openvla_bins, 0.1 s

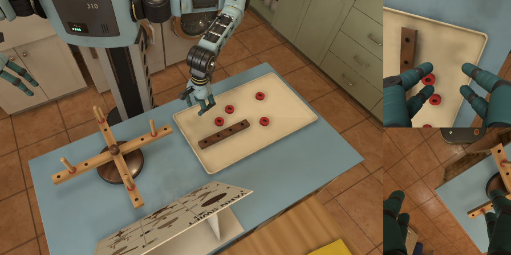R -530 -120 773, -1 55 84, 100 5 -3, 112, tips 19 -66 131, 19 66 131, -19 66 131, -19 -66 131. L 26 -80 971, -1 55 83, -67 -62 41, 38, tips 19 27 131, 19 -27 131, -19 -27 131, -19 27 131. Base. Camera 1689, 1 -55 -83

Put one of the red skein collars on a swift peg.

128 128 128 128 128 128 255 128 128 128 128 128 128 128 128 128 128 128 128 141 126 136 128 128 128 86 128 128 128 128 128 128 128 128 128 128 128 128 128 128 128
